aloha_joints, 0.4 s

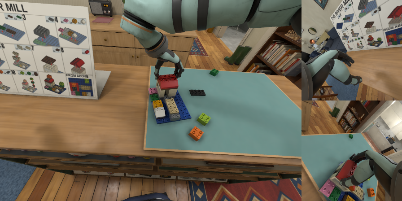R joints 141 42 -110 87 -120 130 -80, 565 -127 98, 2 1 -100, 8 -100 -1, 59, tips 13 4 105, 17 76 105, 3 76 105. L joints 152 104 -104 136 130 -124 139, 437 322 151, 0 0 -100, -77 -64 0, 44, tips 12 -11 104, 18 -67 105, 3 -67 105. Torso joints 107. Base. Head -9 32. Camera 250 -12 348, 63 -13 -77, -14 -99 5
[2.659, 1.814, -1.807, 2.380, 2.264, -2.171, 2.427, 0.55, 0.012, -0.011, 0.104, 0.018, -0.067, 0.105, 0.003, -0.067, 0.105, 2.465, 0.741, -1.919, 1.527, -2.095, 2.262, -1.397, 0.73, 0.013, 0.004, 0.105, 0.017, 0.076, 0.105, 0.003, 0.076, 0.105, 0.107, 0.000, 0.000, 0.000, -0.149, 0.551]

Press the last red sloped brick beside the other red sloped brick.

[2.659, 1.814, -1.807, 2.380, 2.264, -2.171, 2.427, 0.55, 0.012, -0.011, 0.104, 0.018, -0.068, 0.105, 0.003, -0.067, 0.105, 2.456, 0.756, -1.908, 1.540, -2.092, 2.255, -1.378, 0.55, 0.013, 0.016, 0.105, 0.018, 0.068, 0.106, 0.003, 0.071, 0.105, 0.107, 0.000, 0.000, 0.000, -0.149, 0.551]
